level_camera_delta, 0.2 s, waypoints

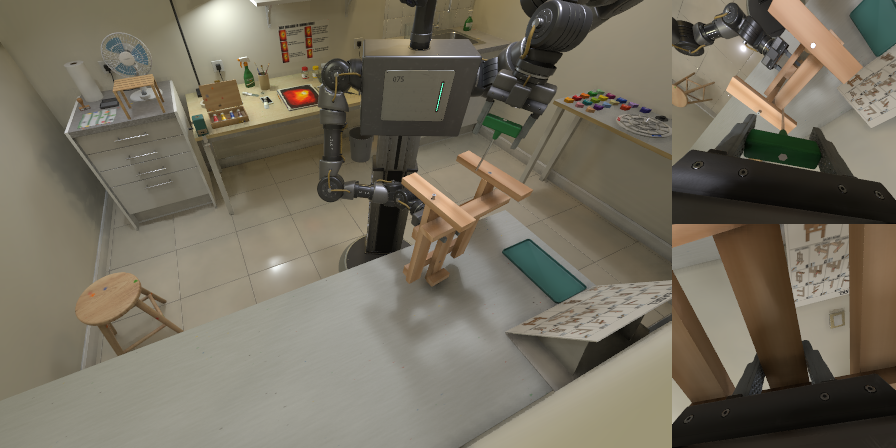R 345 725 634, 50 -2 -87, 87 0 50, 48. L 350 361 608, -18 98 -5, 82 12 -56, 75. Base. Camera 975, -1 73 69, 100 2 0

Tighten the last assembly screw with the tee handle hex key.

R500505500501500501490 L438505484506473489490 B500500500
